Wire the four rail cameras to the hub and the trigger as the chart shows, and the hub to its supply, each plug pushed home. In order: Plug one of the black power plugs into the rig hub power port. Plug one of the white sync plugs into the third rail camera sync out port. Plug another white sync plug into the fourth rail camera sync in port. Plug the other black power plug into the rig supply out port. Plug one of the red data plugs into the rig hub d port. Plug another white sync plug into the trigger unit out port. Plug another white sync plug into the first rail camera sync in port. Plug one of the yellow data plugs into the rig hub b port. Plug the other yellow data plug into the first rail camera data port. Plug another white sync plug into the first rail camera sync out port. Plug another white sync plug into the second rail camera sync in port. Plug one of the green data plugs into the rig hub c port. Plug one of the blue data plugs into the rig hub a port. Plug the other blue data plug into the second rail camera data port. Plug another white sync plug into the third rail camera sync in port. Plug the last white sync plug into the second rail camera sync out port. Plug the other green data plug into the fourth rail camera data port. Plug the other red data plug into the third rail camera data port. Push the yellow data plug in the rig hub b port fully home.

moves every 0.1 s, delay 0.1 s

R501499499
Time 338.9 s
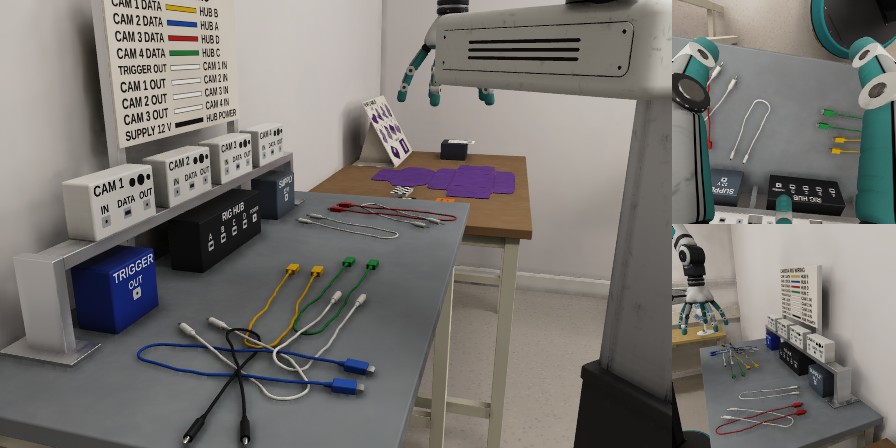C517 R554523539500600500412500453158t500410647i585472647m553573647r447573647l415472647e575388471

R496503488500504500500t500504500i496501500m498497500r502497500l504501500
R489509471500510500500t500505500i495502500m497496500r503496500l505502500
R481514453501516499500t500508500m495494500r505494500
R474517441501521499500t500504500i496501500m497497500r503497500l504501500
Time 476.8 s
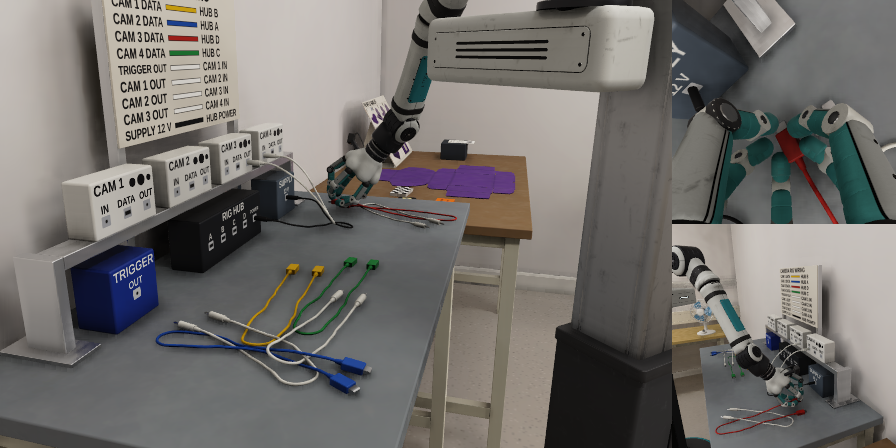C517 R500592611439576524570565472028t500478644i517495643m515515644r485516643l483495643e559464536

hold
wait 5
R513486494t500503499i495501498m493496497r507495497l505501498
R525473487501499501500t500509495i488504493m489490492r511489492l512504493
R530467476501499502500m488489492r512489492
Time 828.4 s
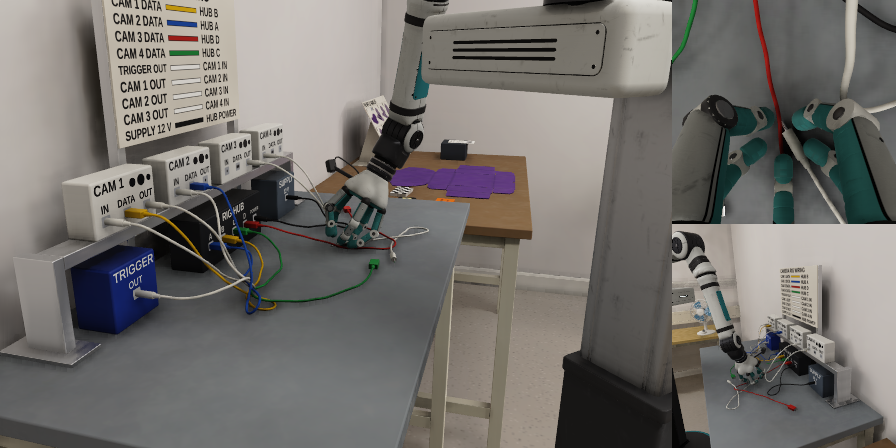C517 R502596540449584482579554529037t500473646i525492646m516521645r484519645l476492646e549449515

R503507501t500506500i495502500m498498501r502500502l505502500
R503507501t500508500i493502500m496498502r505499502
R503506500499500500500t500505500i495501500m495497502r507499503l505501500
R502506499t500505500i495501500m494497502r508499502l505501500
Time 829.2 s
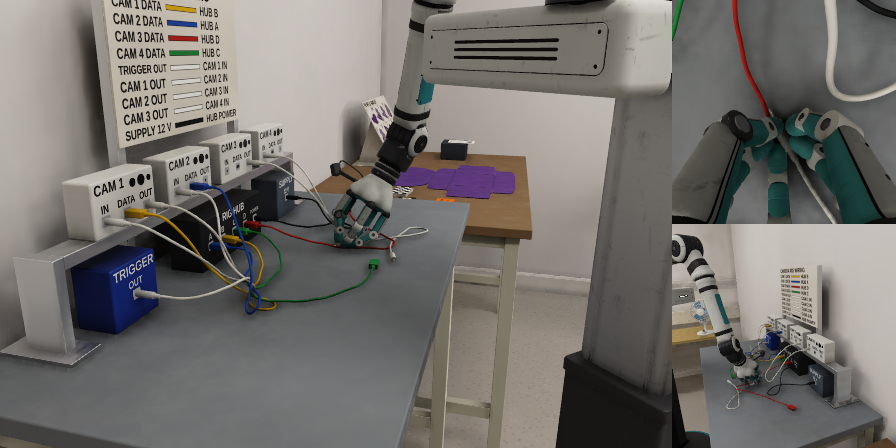C517 R504598541449584481579554528011t500485647i515495647m510507644r488506644l484494648e551452516

R500501497t500505497i492503495m494498498r508500498l509504495
R499498498t500504498i493503496
R499497499
R500497499l505504497
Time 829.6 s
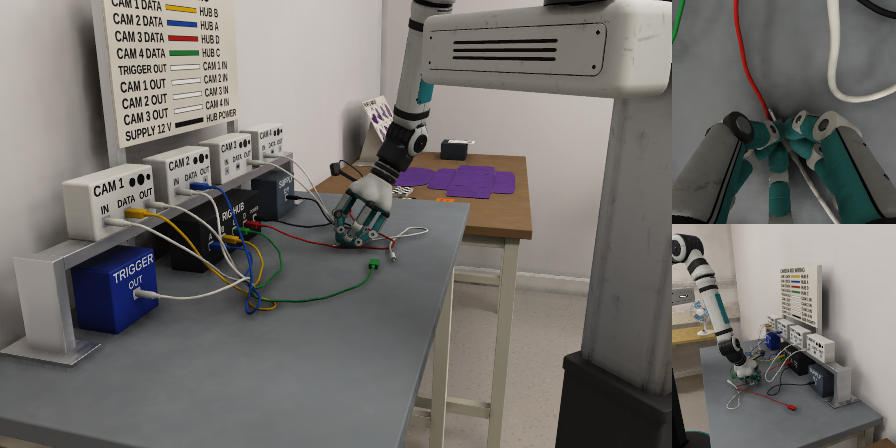C517 R504598541449584481579554528009t500489645i512495645m510508646r489507645l488494646e551452516

hold
Ri496502498r507498498
hold
hold
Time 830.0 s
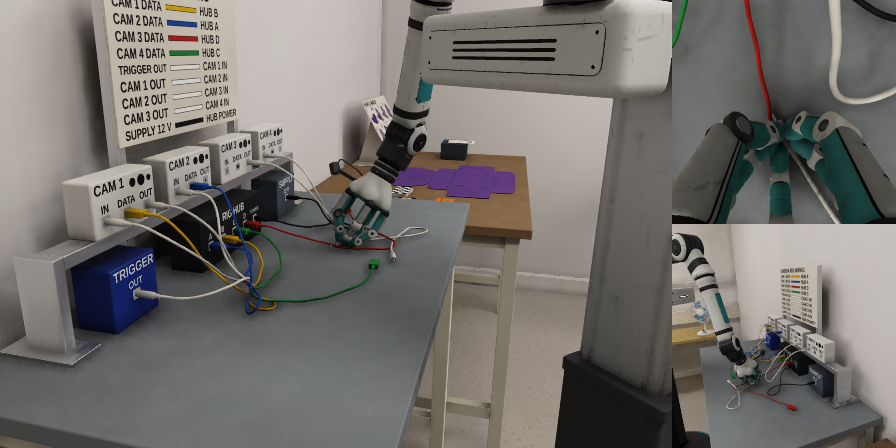C517 R504598541449584481579554528009t500489644i512495645m510508646r489508646l488495646e551451515

hold
R507498504
R514497508
R517498511
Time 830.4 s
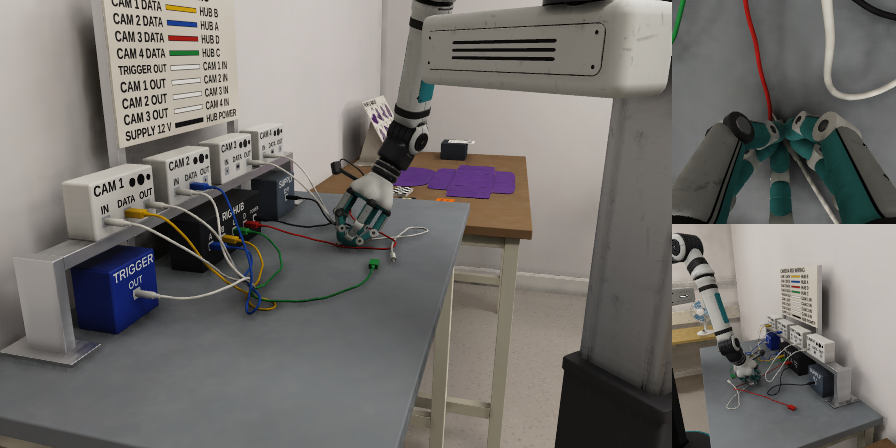C517 R505597542449584481579554528009t500489644i512495645m510508646r489508646l488495646e552451516

R517500511
R516503510
R515503508r506497497
Rt500499500i499501499m495499498r505499498l502502498
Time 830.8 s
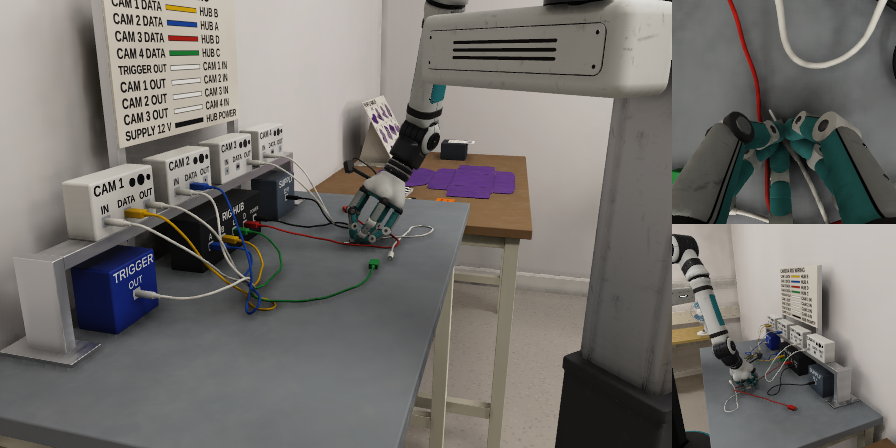C517 R512598547449584481579554528009t500489644i512495645m510508646r489507646l488495646e557452518

R501498500t500497502i501501501m498503500r502503500l499501500
R497497498t500492502i507499502m502508501r498508501l493499501
R496496499t500495502i504500501m500505501r500506501l496500501
R497494499t500494501i506499501m501508501r499508501l494499501
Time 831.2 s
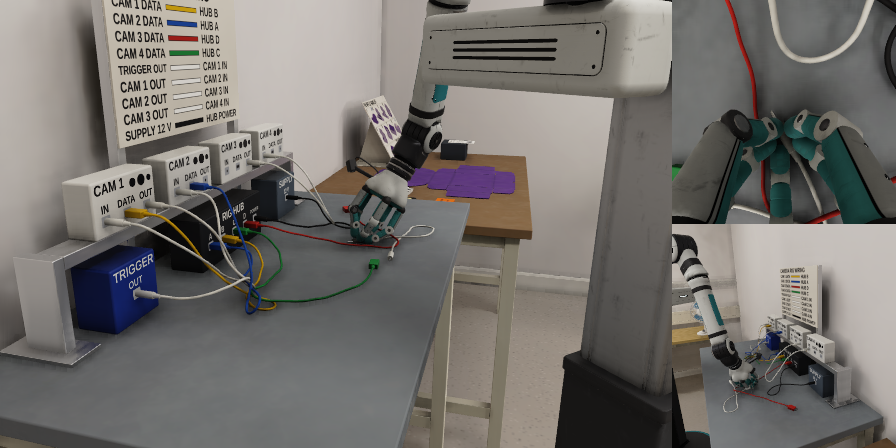C517 R512597547449584481579554528017t500484646i515495646m511512646r488511646l485494646e558452518

R499493499t500493500i507498500m503509500r498510500l493498500
R500491499t500490500i509497500m505511500r495513500l491497500
R499490499501500499500t500499500i501500500m500501500r500501500l499500500
R498490498504500490500t500499500i501499500m501500500r500499500l499500500
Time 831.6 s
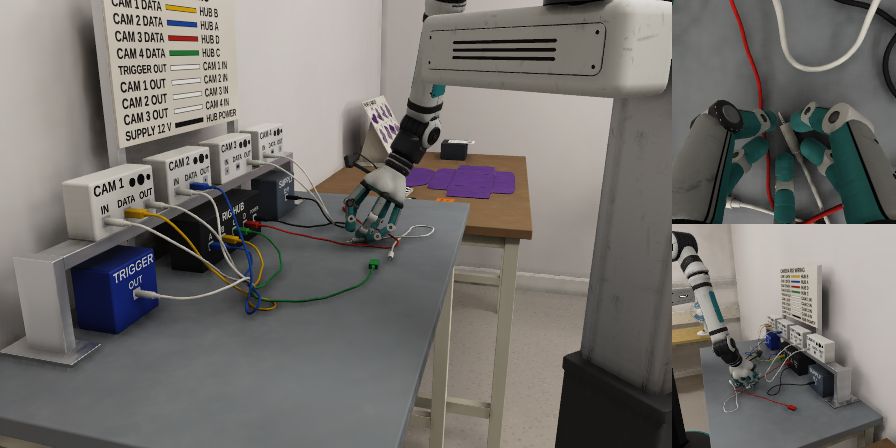C517 R512594547449584481579554528036t500475647i523493646m514522647r485522646l477492646e557450517

R497493497506500482500t500497500i503499500m502500500r499500500l497499500
R496494497507500481500t500492500i507497500m504505500r496505500l493498500
R498496499506500483500t500492500i508497500m505506500r495506500l492497500
R500498499505500485500i506498500
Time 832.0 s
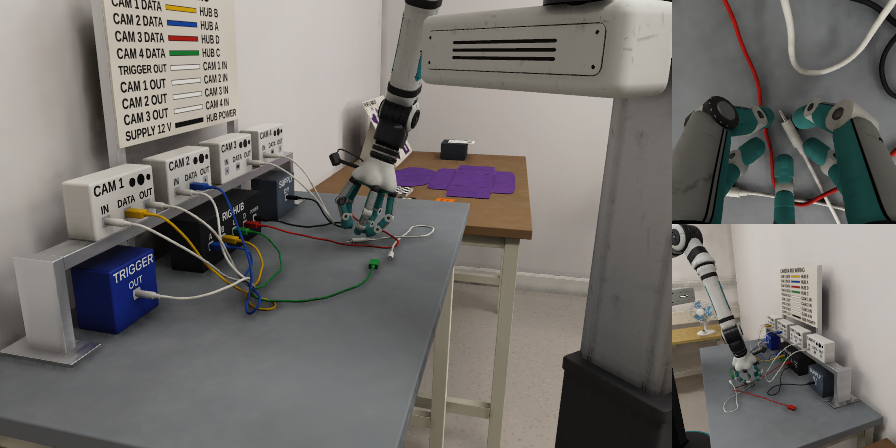C517 R511592546470595489589532532041t500471647i526491646m516523647r484523647l474491646e550442513

R500498500505500486500
R500498499505500487500
R500498499504500489500l499500500
R500498500503500493500
